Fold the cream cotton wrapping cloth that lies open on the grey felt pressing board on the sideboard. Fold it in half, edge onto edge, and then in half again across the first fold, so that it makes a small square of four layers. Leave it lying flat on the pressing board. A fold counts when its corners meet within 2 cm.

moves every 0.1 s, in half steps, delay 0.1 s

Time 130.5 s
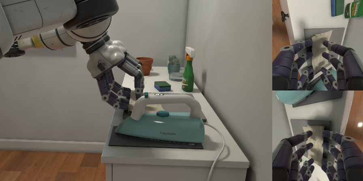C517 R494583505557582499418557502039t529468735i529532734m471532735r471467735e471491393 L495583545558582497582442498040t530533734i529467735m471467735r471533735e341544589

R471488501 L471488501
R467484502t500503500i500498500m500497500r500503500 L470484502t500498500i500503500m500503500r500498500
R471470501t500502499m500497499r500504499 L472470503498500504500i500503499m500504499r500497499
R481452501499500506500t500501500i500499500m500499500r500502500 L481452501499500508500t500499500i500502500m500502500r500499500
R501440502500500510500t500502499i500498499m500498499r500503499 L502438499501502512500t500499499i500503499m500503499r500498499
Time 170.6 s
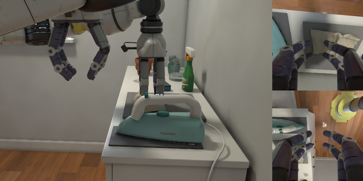C517 R454544454503600501400503501044t529465735i529535735m471535735r471466734e488481344 L514577504502600501496499600044t530535735i529466734m471465734r471534734e399520529

R427496439497502507500 L501504492
R435498443
R445498451
R451498459
R461498469496500505500e498490487
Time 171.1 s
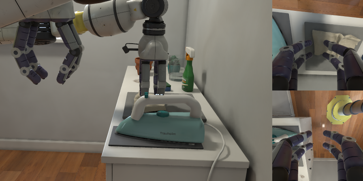C517 R436543439502600501400502502044t529465735i529535735m471535735r471466734e488479335 L514578502500600503495497600044t530535735i529466734m471465734r471535734e401518524

R469500473
R480500482498502504500
R487502489
hold
R497500500
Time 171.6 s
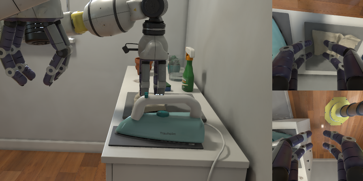C517 R430543433501600501400501503044t529465735i529535735m471535735r471466734e487476332 L514578502500600503495497600044t530535735i529466734m471465734r471535734e401518524

hold
hold
L499512498504498499500
L499524498506496501500
L500536497
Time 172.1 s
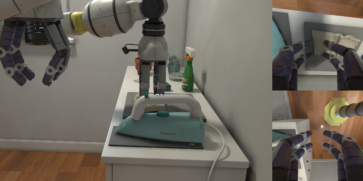C517 R430543433500600500400500502044t529465735i529535735m471535735r471466734e487477332 L514580502500600505494495600044t530535735i529466734m471465734r471535734e401519524

L502534499
L500530500
L498522501
L500518500
L500512500
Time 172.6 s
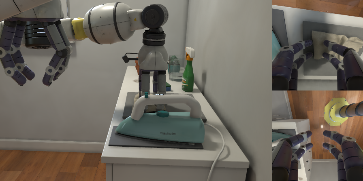C517 R430543433500600500400500502044t529465735i529535735m471535735r471466734e487477332 L514587502499600506494494600044t530535735i529466734m471465734r471535734e401523524

L500506500
L500502500t500499500i500501500
L500502503t500496499i500505499m500504499r500495499
L501502504t500494498i500509498m500509498r500491498
L499502506t500493498i500510497m500510497r500490497
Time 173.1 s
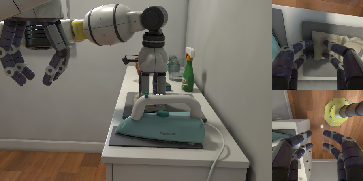C517 R430543433500600500400500502044t529465735i529535735m471535735r471466734e487477332 L514589502499600505494495600039t530533734i529468734m471467734r471533734e401524524

L501502504t500495499m500508498r500493498
L501500504t500496500i500505499m500505499r500495499
L501500504t500497500
L499500506502500499500t500497500i500503500m500503500r500497500
Lt500497500i500503500m500503500r500497500
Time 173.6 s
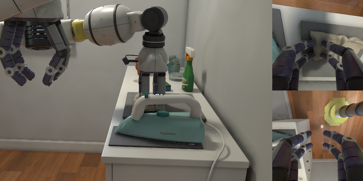C517 R430543433500600500400500502044t529465735i529535735m471535735r471466734e487477332 L514589504499600505494495600022t530525733i529478732m471477732r471523732e401524525

L500500503t500497500i500503500m500503500r500497500
L501500504t500497500i500503500m500503500r500497500
L499500506t500497500i500503500m500503500r500497500
L499500506i500503500m500503500r500497500
L499500506t500497500i500503500m500503500r500497500
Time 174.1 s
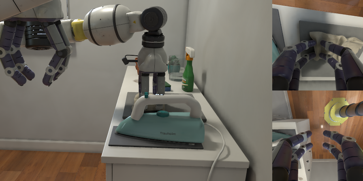C517 R430543433500600500400500502044t529465735i529535735m471535735r471466734e487477332 L514589505500600506494494600013t530521733i529482732m471481732r471519732e400524526

L501500504i500503500m500503500r500497500
L499500506t500497500i500503500m500503500r500497500
L499500506i500504500m500503500r500497500
L500500507t500497499m500503499r500497499
L500500507t500497499i500503499m500503499r500497499
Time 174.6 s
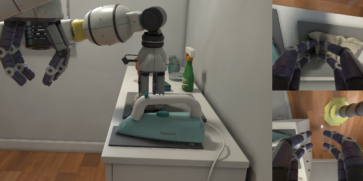C517 R430543433500600500400500502044t529465735i529535735m471535735r471466734e487477332 L513589506500600506494494600005t530517733i529486732m471485732r471514732e400524527

L500500507i500503499
L499498506m500502500r500498500
Lr500498500
Lt500498500m500503500
hold
Li500502500r500497500
Lt500498500i500503500m500503499
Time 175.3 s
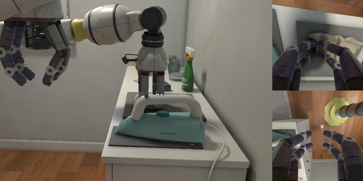C517 R430543433500600500400500502044t529465735i529535735m471535735r471466734e487477332 L513589508500600506494494600001t530515733i529488732m471487732r471513732e400524527

Lm500504499r500496499
Lt500497499
Li500504499m500505499r500495499
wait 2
Lt500496499r500495498
Lm500506498
L500498500
L500496500498502501500i500505499
L500490500t500496499r500494498
L500486500499502498500i500505498
L499482496499504498500i500505498
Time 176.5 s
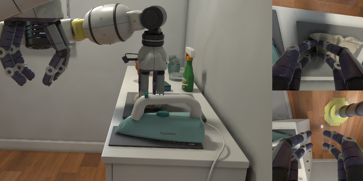C517 R430543433500600500400500502044t529465735i529535735m471535735r471466734e487477332 L513588508499600505494495600000t530514734i529489733m471487733r471513733e400523527

L499482491t500495498i500506498m500507498
L500484483498502501500
L500486480498502501500
L499488481498504501500r500493497
L498490484
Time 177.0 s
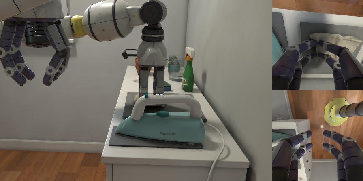C517 R430543433500600500400500502044t529465735i529535735m471535735r471466734e487477332 L513583504500600504497496600000t530514734i529489733m471487733r471513733e400521526

L499494488
L500496493500502500500
L499498496
hold
hold
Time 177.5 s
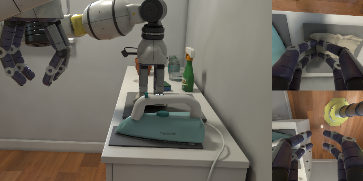C517 R430543433500600500400500502044t529465735i529535735m471535735r471466734e487477332 L513582502500600504499496600000t530514734i529489733m471487734r471513733e401521525

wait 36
L500500497
L500498490497500500500
L498498484
L498498480497502500500
L497500475
